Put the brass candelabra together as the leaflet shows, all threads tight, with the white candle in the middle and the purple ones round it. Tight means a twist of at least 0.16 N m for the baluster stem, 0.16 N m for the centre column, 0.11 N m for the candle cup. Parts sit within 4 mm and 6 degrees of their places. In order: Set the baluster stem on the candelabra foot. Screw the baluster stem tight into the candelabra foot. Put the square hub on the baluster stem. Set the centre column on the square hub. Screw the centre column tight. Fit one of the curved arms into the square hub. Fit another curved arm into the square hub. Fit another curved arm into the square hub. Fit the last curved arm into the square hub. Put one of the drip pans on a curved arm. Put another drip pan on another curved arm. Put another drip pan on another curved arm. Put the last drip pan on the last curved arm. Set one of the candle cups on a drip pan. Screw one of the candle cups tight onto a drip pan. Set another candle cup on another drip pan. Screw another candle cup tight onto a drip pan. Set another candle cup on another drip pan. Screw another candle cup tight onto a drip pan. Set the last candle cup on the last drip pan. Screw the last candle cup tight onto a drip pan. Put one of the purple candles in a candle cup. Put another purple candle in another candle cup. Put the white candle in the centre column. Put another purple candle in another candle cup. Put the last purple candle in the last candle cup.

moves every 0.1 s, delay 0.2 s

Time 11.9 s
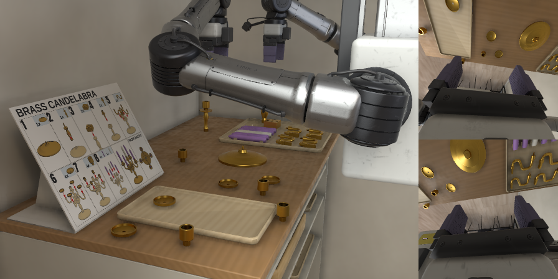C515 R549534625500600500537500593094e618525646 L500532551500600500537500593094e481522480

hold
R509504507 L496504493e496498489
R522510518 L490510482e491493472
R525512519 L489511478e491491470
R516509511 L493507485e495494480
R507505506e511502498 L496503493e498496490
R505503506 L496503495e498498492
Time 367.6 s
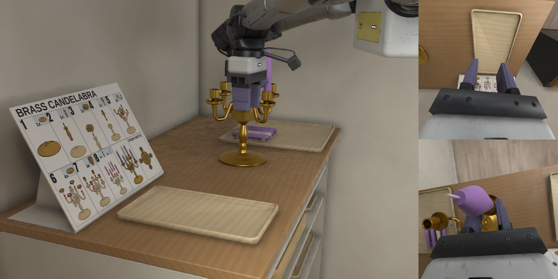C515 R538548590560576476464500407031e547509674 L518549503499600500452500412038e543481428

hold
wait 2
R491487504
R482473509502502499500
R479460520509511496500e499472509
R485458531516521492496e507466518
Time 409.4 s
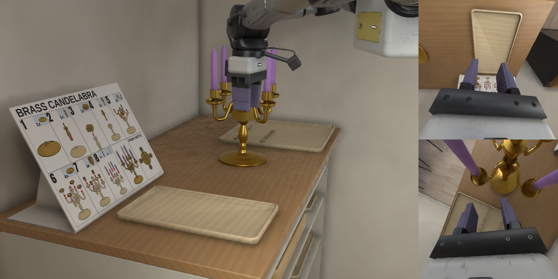C515 R536540654509577437401501486052e607486707 L518549503499600500452500412038e543481428

R484507533500508501500
R490504521500503500500
R495501510
hold
R500501500
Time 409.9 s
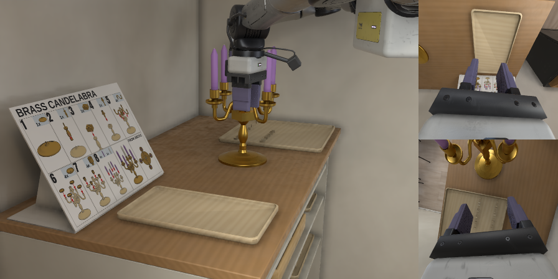C515 R527543673498577436400500504070e607486707 L518548503499600500452500412038e543481428

hold
hold
hold
hold
hold
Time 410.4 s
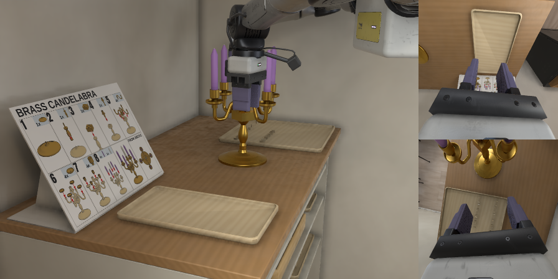C515 R527543673498577436400500504070e607486707 L518548503499600500452500412038e543481428

hold
hold
hold
hold
hold
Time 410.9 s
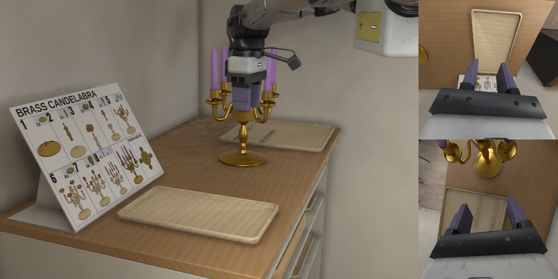C515 R527543673498577436400500504070e607486707 L518548503499600500452500412038e543481428

done
